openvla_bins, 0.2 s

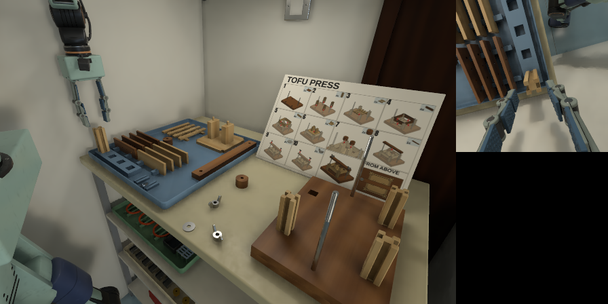R -422 -111 718, -2 89 46, -63 35 -69, 50. Base. Camera 382, 2 -89 -46

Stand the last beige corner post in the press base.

128 133 130 128 128 128 93 128 128 128
